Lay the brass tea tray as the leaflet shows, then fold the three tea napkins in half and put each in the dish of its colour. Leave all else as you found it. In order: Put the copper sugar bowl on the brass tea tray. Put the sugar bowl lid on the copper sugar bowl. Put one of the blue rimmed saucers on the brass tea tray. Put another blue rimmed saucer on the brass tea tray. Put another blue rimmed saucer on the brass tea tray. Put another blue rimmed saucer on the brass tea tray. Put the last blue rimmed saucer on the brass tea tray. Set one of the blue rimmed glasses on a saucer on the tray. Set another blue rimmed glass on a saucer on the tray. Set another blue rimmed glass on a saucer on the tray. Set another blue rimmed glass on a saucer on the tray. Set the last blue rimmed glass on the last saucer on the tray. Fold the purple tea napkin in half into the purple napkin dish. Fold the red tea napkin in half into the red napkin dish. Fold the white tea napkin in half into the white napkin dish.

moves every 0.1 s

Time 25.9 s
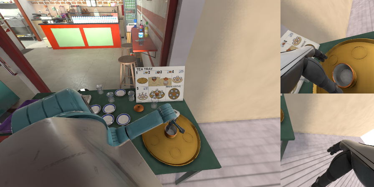C542 R616617235500600500578500563096t515488623i521606624m504606625e574607162 L550641343500600500439500421096t515509624i521398625m504397625e469615303 E552542

L477494523500494500500t500492502i500506501m500501500
L473493526500493500500t500496500i500504500m500505500
L469493530500493500500t500495500i500505500m500508500
L467494533500492500500t500495499m500510500
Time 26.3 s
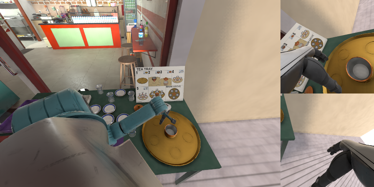C542 R616617235500600500578500563096t515488623i521606624m504606625e574607162 L539638353500600500447500415084t515502625i521405626m504401625e462614306 E552542

L466495534500491500500t500498499i500504500m500506500
L466497534500491500500t500498500i500504500m500505500
L466499534500491500500t500497500i500504500m500505500
L466502534500491501500t500496500i500504500m500505500
